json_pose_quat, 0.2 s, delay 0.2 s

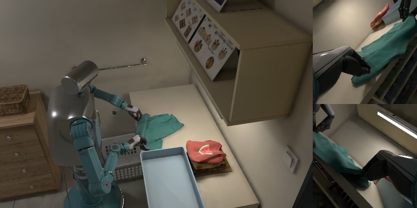R 429 -66 39, 67 25 -70, 65 24 72, 0, tips 13 38 126, 18 49 125, 5 49 126. L 430 185 39, 32 -13 -94, -87 35 -34, 0, tips 13 -41 125, 21 -48 125, 4 -49 125. Base. Camera 270 -1426 1378, 15 79 -60, 98 -21 -3
{"right": {"position": [0.429, -0.066, 0.039], "rotation": [0.222, 0.526, 0.756, 0.320], "gripper": 0.000, "thumb": [0.013, 0.038, 0.126], "index": [0.018, 0.049, 0.125], "middle": [0.005, 0.049, 0.126]}, "left": {"position": [0.430, 0.185, 0.039], "rotation": [0.095, -0.551, 0.816, -0.147], "gripper": 0.000, "thumb": [0.013, -0.041, 0.125], "index": [0.021, -0.048, 0.125], "middle": [0.004, -0.049, 0.125]}, "base": [0.000, 0.000, 0.000]}

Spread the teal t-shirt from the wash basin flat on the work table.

{"right": {"position": [0.435, -0.065, 0.050], "thumb": [0.017, 0.061, 0.117], "index": [0.020, 0.037, 0.120], "middle": [0.005, 0.043, 0.122]}, "left": {"position": [0.434, 0.188, 0.046], "rotation": [0.088, -0.556, 0.812, -0.157], "thumb": [0.015, -0.042, 0.125], "index": [0.021, -0.054, 0.126], "middle": [0.004, -0.052, 0.125]}}
